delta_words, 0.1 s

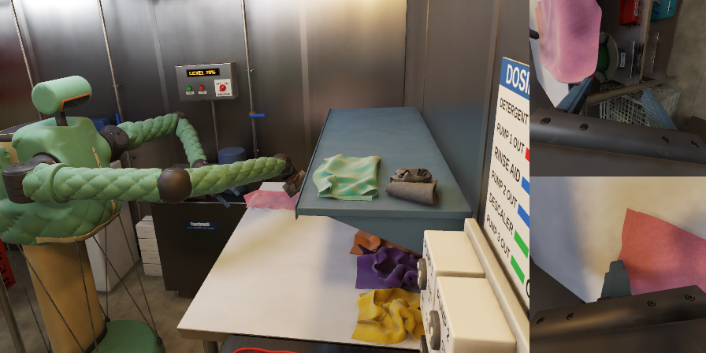R 134 729 1670, 53 84 11, -82 54 -17, 0. L -211 778 1851, 67 66 -33, -60 75 30, 80. Base. Camera 1646, -3 34 94, 100 8 0

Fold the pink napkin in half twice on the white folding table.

R right 6 down 2 near 1 L right 0 B500500500
